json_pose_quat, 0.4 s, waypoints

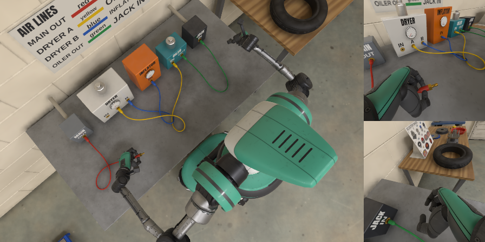R 483 -426 163, 58 24 -78, 0 -96 -29, 13, tips 17 27 106, 17 67 108, 6 43 74, -10 40 66, -21 39 59. L 377 352 46, -15 -50 -85, -96 27 2, 1, tips 17 -34 106, 19 -57 108, 7 -44 63, -10 -42 57, -22 -41 52. Base. Camera 128 291 1347, 17 -17 -97, -69 -72 1
{"right": {"position": [0.483, -0.426, 0.163], "rotation": [0.142, -0.941, 0.044, -0.303], "gripper": 0.013, "thumb": [0.017, 0.027, 0.106], "index": [0.017, 0.067, 0.108], "middle": [0.006, 0.043, 0.074], "ring": [-0.010, 0.040, 0.066], "little": [-0.021, 0.039, 0.059]}, "left": {"position": [0.377, 0.352, 0.046], "rotation": [0.219, 0.582, -0.767, 0.156], "gripper": 0.001, "thumb": [0.017, -0.034, 0.106], "index": [0.019, -0.057, 0.108], "middle": [0.007, -0.044, 0.063], "ring": [-0.010, -0.042, 0.057], "little": [-0.022, -0.041, 0.052]}, "base": [0.000, 0.000, 0.000]}

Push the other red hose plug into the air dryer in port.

{"right": {"position": [0.483, -0.427, 0.163], "thumb": [0.017, 0.027, 0.107]}, "left": {"position": [0.427, 0.344, 0.079], "rotation": [0.189, 0.762, -0.590, 0.188], "gripper": 0.000, "thumb": [0.020, -0.057, 0.091], "index": [0.023, -0.034, 0.092], "middle": [0.007, -0.045, 0.063], "ring": [-0.010, -0.042, 0.056], "little": [-0.022, -0.042, 0.051]}, "base": [0.000, 0.000, -0.001]}
